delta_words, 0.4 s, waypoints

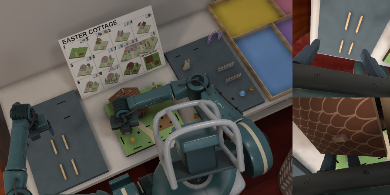R -146 1578 688, 2 100 -3, 99 -2 16, 21. L -456 1397 588, 0 100 0, 91 0 41, 90. Base. Camera 1614, -4 88 47, 100 4 0

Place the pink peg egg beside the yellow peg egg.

R left 1 down 1 near 1 tipleft 1 open 15 L right 0 B500500500
